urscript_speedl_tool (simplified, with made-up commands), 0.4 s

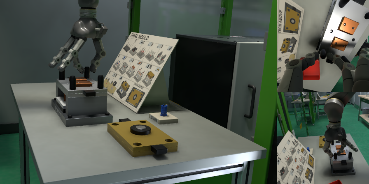R -176 190 1206, 0 100 0, -76 0 -65, 23, tips 0 -24 176, 30 120 161, 0 22 178, -30 123 159. Camera 340, 1 22 98, 100 -5 0

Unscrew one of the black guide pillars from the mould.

speedl(in_tool([0.000, 0.000, 0.000, 0.00, 0.00, 0.00]), a=5)
rq_move(232)
set_thumb([0.000, 0.013, 0.000])
set_index([0.000, 0.000, 0.000])
set_middle([0.000, -0.013, 0.000])
set_ring([0.000, 0.000, 0.000])
